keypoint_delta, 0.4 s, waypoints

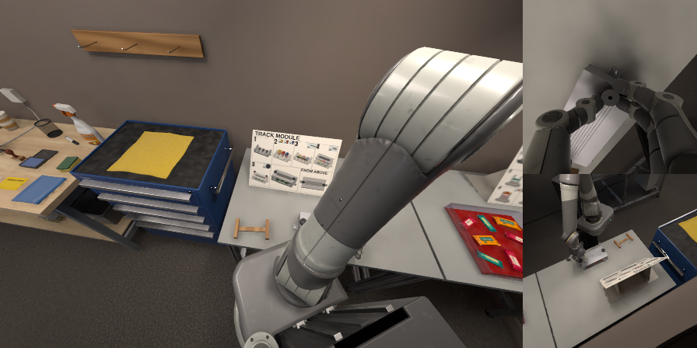R 364 705 280, 0 100 0, 33 0 -94, 17, tips 0 -21 175, 30 12 175, 0 19 177, -30 99 175. Base. Camera 787, 0 78 63, 100 0 0

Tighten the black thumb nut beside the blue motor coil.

R502499505517500487480500515t500519492i500492497m500484494r500500500 B500500500
